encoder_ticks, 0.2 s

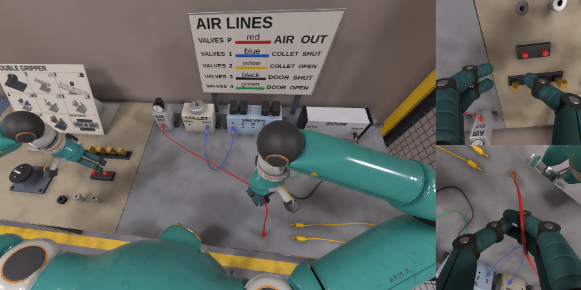R joints 99 85 -42 136 -54 104 136, 282 -224 213, -3 -1 -100, -59 81 1, 0, tips 0 -4 144, 12 2 146, -12 2 146. L joints 85 105 -49 132 -70 88 132, 348 321 164, 10 -1 -99, 16 99 1, 40, tips 0 29 145, 12 -28 147, -12 -28 146. Torso joints 449. Base. Camera 106 -171 732, 51 14 -85, 13 -99 -8
3173,3017,1568,3597,1429,3228,3592,0,0,-4,144,12,2,146,-12,2,146,3018,3247,1487,3550,1250,3054,3554,40,0,29,145,12,-28,147,-12,-28,146,449,0,0,2048

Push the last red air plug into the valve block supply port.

3179,3016,1574,3590,1436,3232,3586,0,0,7,139,12,-7,142,-12,-7,142,3019,3247,1487,3550,1250,3054,3554,40,0,29,145,12,-28,147,-12,-28,146,449,0,0,2048
